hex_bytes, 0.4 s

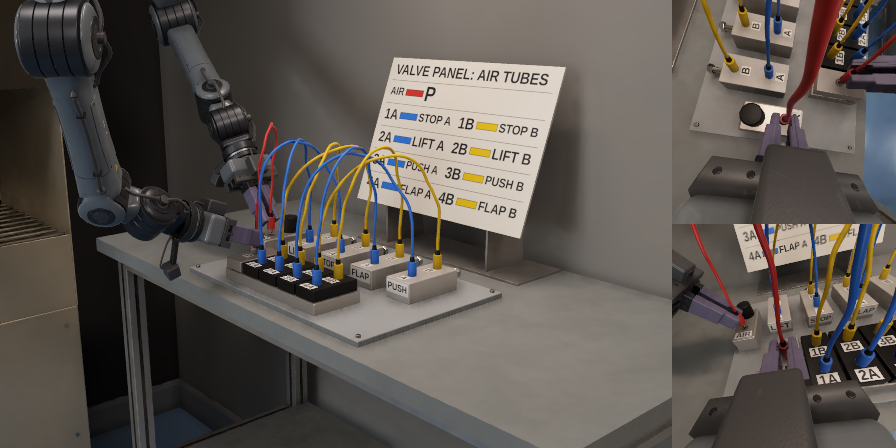R -150 390 1407, 72 36 60, 64 0 -77, 13. L -135 390 1544, 39 80 -46, -77 0 -64, 14. Base. Camera 472, 0 25 97, 100 1 0

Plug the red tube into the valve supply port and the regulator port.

7B57FE818800800800FFF7CC7FA8367FF7F4810FFF800800800
